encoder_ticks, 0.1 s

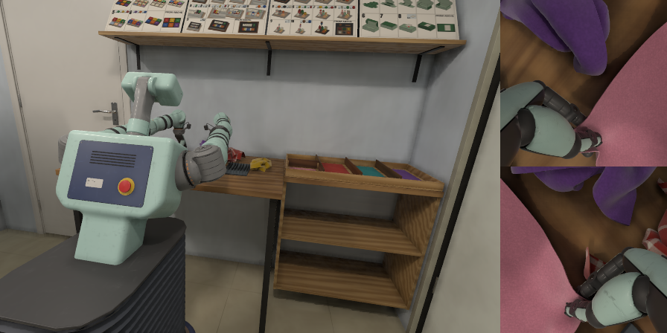R joints 122 23 -75 16 139 -123 58, 698 -98 835, -64 -1 -77, 76 9 -64, 0, tips 14 35 105, 18 41 105, 3 38 105. L joints 120 22 -58 14 125 -127 60, 700 108 834, -65 -1 -76, -76 8 64, 0, tips 16 -38 104, 19 -45 106, 4 -33 102. Torso joints 56. Base. Camera -557 -471 1158, 95 14 -27, 16 -99 6
3439,2311,1197,2228,3625,643,2713,0,14,35,105,18,41,105,3,38,105,3417,2303,1386,2205,3466,597,2729,0,16,-38,104,19,-45,106,4,-33,102,56,0,0,2048

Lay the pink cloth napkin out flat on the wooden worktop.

3434,2334,1197,2276,3628,645,2737,0,15,56,95,16,26,98,4,32,102,3425,2291,1383,2177,3462,602,2712,0,15,-57,95,15,-26,98,4,-31,101,56,0,0,2048
